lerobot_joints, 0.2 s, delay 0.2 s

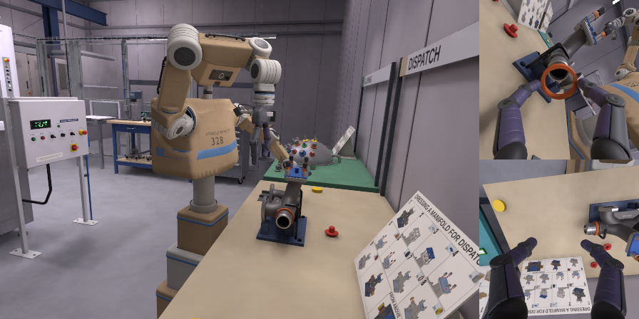R joints 151 29 -136 96 -78 48 51, 376 -319 353, -1 0 -100, 0 100 0, 73, tips 0 -45 146, 0 44 147. L joints 41 57 -86 77 9 64 -158, 369 212 108, 14 -99 0, -49 -7 87, 60, tips 0 39 146, 0 -38 147. Torso joints 562. Base. Camera 640 -1095 523, -38 90 -22, 92 40 4
{"right_j1.pos": 150.8, "right_j2.pos": 29.2, "right_j3.pos": -135.8, "right_j4.pos": 96.5, "right_j5.pos": -77.5, "right_j6.pos": 48.3, "right_j7.pos": 51.2, "right_grip.pos": 58, "right_thumb_x.pos": 0.0, "right_thumb_y.pos": -45.0, "right_thumb_z.pos": 146.5, "right_index_x.pos": 0.0, "right_index_y.pos": 44.3, "right_index_z.pos": 146.9, "left_j1.pos": 41.2, "left_j2.pos": 56.9, "left_j3.pos": -86.2, "left_j4.pos": 77.0, "left_j5.pos": 9.0, "left_j6.pos": 64.3, "left_j7.pos": -158.0, "left_grip.pos": 48, "left_thumb_x.pos": 0.0, "left_thumb_y.pos": 38.8, "left_thumb_z.pos": 146.4, "left_index_x.pos": 0.0, "left_index_y.pos": -37.9, "left_index_z.pos": 147.0, "t1.pos": 562.4, "forward.pos": 0.0, "left.pos": 0.0, "turn_left.pos": 0.0}

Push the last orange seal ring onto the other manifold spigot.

{"right_j1.pos": 150.8, "right_j2.pos": 29.2, "right_j3.pos": -135.8, "right_j4.pos": 96.5, "right_j5.pos": -77.5, "right_j6.pos": 48.3, "right_j7.pos": 51.2, "right_grip.pos": 58, "right_thumb_x.pos": 0.0, "right_thumb_y.pos": -45.6, "right_thumb_z.pos": 146.5, "right_index_x.pos": 0.0, "right_index_y.pos": 44.0, "right_index_z.pos": 146.9, "left_j1.pos": 41.7, "left_j2.pos": 55.1, "left_j3.pos": -86.6, "left_j4.pos": 78.8, "left_j5.pos": 8.9, "left_j6.pos": 60.3, "left_j7.pos": -158.2, "left_grip.pos": 46, "left_thumb_x.pos": 0.0, "left_thumb_y.pos": 38.1, "left_thumb_z.pos": 146.4, "left_index_x.pos": 0.0, "left_index_y.pos": -36.7, "left_index_z.pos": 147.0, "t1.pos": 562.4, "forward.pos": 0.0, "left.pos": 0.1, "turn_left.pos": 0.0}
